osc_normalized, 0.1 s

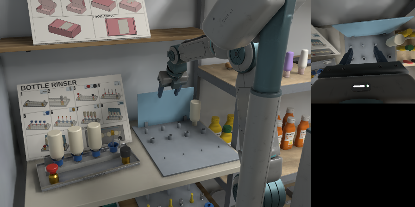R 611 39 202, 50 -1 -87, -1 -100 0, 64. Base. Camera -457 497 633, 87 -33 -38, -35 -94 0

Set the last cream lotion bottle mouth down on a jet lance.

[0.035, -0.138, -0.036, 0.004, 0.005, -0.109, -0.16, 0.000, 0.000, 0.000]
